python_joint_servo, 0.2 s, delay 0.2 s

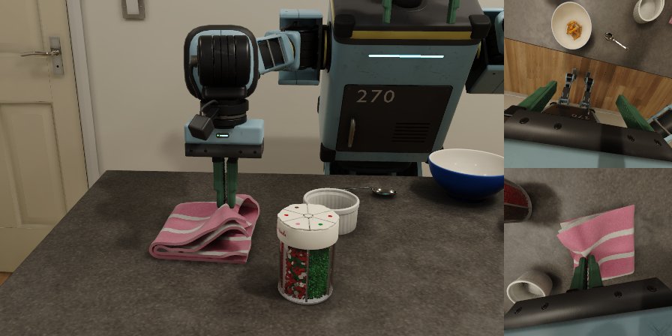R joints 116 29 -70 39 74 -99 11, 680 -371 977, 3 0 -100, -4 -100 -1, 4. L joints 157 7 -82 85 -51 103 -94, 364 -31 1224, 0 0 -100, 0 -100 0, 110. Torso joints 398. Camera 1388 -294 1291, -94 -5 -35, -5 100 0
right.servo_j([2.030, 0.508, -1.226, 0.688, 1.297, -1.736, 0.191])
right.gripper.move(0.004)
left.servo_j([2.738, 0.117, -1.437, 1.491, -0.888, 1.799, -1.639])
left.gripper.move(0.110)
torso.move(0.398)

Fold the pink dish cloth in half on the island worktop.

right.servo_j([2.032, 0.531, -1.223, 0.721, 1.291, -1.733, 0.198])
right.gripper.move(0.000)
left.servo_j([2.738, 0.117, -1.436, 1.491, -0.888, 1.799, -1.638])
